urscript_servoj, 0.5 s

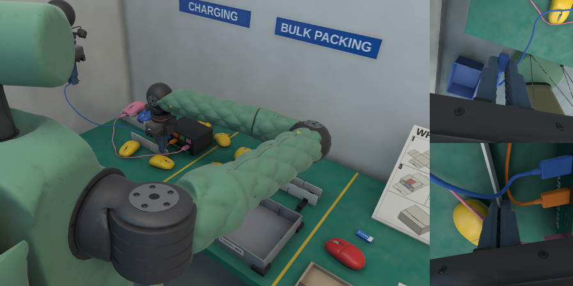R joints 81 25 -88 111 -98 91 -167, 654 62 38, 0 0 -100, 95 -30 0, 1. L joints 101 70 -83 125 103 -102 45, 590 352 273, 0 0 -100, -21 -98 0, 11. Torso joints 574. Base. Camera -251 -452 750, 79 27 -55, 35 -93 4
servoj([1.4203, 0.4320, -1.5399, 1.9312, -1.7172, 1.5891, -2.9138]) # right
rq_move(252) # right
servoj([1.7690, 1.2185, -1.4403, 2.1877, 1.8013, -1.7842, 0.7829]) # left
rq_move(230) # left
set_torso([0.574])
set_base([0.000, 0.000, 0.0000])

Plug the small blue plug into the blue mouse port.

servoj([1.4076, 0.4306, -1.5507, 1.9252, -1.7329, 1.5797, -2.9171]) # right
rq_move(255) # right
servoj([1.6352, 1.2289, -1.4585, 2.3170, 1.6953, -1.6816, 0.8638]) # left
rq_move(255) # left
set_torso([0.586])
set_base([0.000, 0.000, -0.0002])
